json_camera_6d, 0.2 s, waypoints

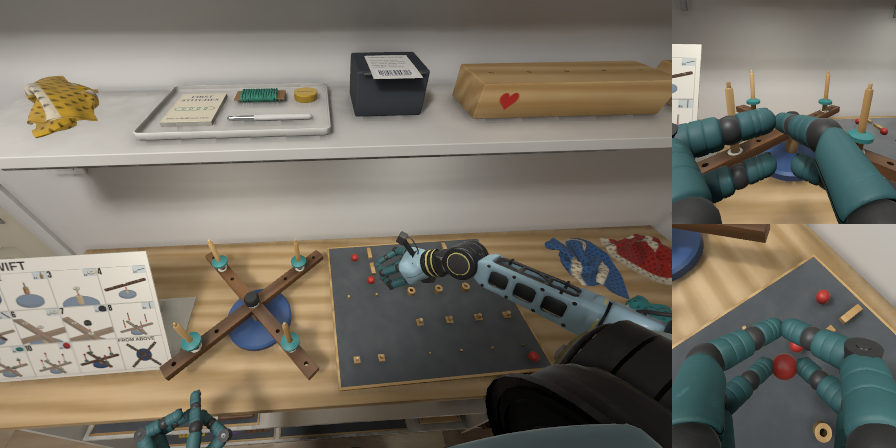R 122 113 718, -61 19 77, 54 -61 58, 0, tips 19 -8 128, 19 5 127, -19 17 131, -19 -16 131. L -233 292 458, 3 -82 57, 100 2 -2, 0, tips 1 0 133, 19 -13 105, -19 -13 106, -19 13 105. Base. Head -24 46. Camera 724, 0 -70 -72
{"right": {"position": [0.122, 0.113, 0.718], "rotation": [-0.581, -0.769, -0.266, 0.539, -0.609, 0.582], "gripper": 0.000, "thumb": [0.019, -0.008, 0.128], "index": [0.019, 0.005, 0.127], "middle": [-0.019, 0.017, 0.131], "ring": [-0.019, -0.016, 0.131]}, "left": {"position": [-0.233, 0.292, 0.458], "rotation": [-0.008, -0.572, -0.820, 1.000, 0.016, -0.021], "gripper": 0.000, "thumb": [0.001, 0.000, 0.133], "index": [0.019, -0.013, 0.105], "middle": [-0.019, -0.013, 0.106], "ring": [-0.019, 0.013, 0.105]}, "base": [0.000, 0.000, 0.000], "head": [-0.420, 0.799]}

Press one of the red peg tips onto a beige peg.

{"right": {"position": [0.083, 0.117, 0.673], "rotation": [-0.622, -0.709, -0.332, 0.408, -0.656, 0.635], "gripper": 0.000, "thumb": [0.019, -0.006, 0.127], "index": [0.019, 0.002, 0.126], "middle": [-0.019, 0.002, 0.125], "ring": [-0.019, -0.001, 0.125]}, "left": {"position": [-0.233, 0.292, 0.458], "rotation": [-0.008, -0.572, -0.820, 1.000, 0.016, -0.022], "gripper": 0.000, "thumb": [0.001, -0.001, 0.132], "index": [0.019, -0.013, 0.105], "middle": [-0.019, -0.013, 0.106], "ring": [-0.019, 0.013, 0.106]}, "base": [0.000, 0.000, 0.000], "head": [-0.419, 0.799]}
